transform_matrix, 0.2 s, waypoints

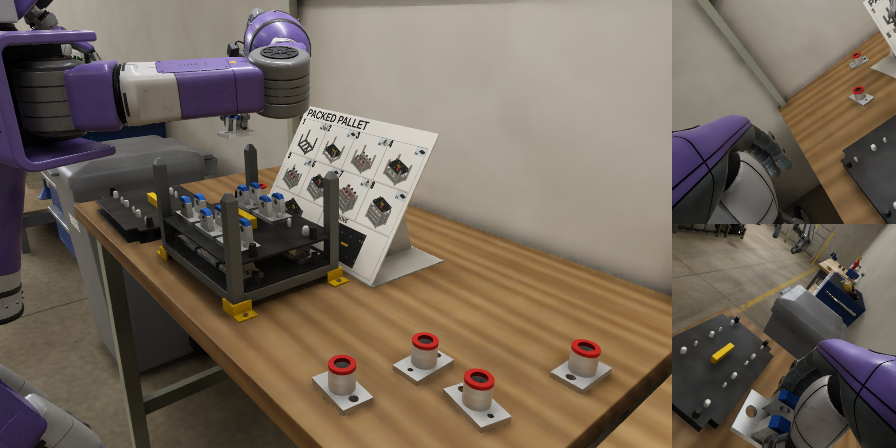R 501 -65 243, 0 1 -100, 16 99 1, 34, tips 15 20 124, 24 69 125, 7 70 126, -10 43 55. L 400 370 308, 0 0 -100, -96 30 0, 53, tips 15 -13 125, 24 -81 125, 7 -81 125, -10 -40 66. Base. Camera -314 -938 451, 75 55 -36, 59 -81 0
right matrix: -0.987 0.163 0.004 0.501 0.163 0.987 0.010 -0.065 -0.002 0.010 -1.000 0.243; gripper: 0.034; thumb: 0.015 0.020 0.124; index: 0.024 0.069 0.125; middle: 0.007 0.070 0.126; ring: -0.010 0.043 0.055
left matrix: -0.295 -0.955 0.000 0.400 -0.955 0.295 -0.004 0.370 0.004 -0.001 -1.000 0.308; gripper: 0.053; thumb: 0.015 -0.013 0.125; index: 0.024 -0.081 0.125; middle: 0.007 -0.081 0.125; ring: -0.010 -0.040 0.066
base: 0.000 0.000 0.000

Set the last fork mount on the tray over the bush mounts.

right matrix: -0.990 -0.144 -0.002 0.473 -0.144 0.990 0.009 -0.127 0.000 0.009 -1.000 0.270; gripper: 0.019; thumb: 0.017 0.047 0.116; index: 0.022 0.056 0.122; middle: 0.006 0.056 0.121
left matrix: -0.294 -0.956 -0.004 0.400 -0.956 0.294 0.001 0.370 0.000 0.004 -1.000 0.308; thumb: 0.015 -0.012 0.125
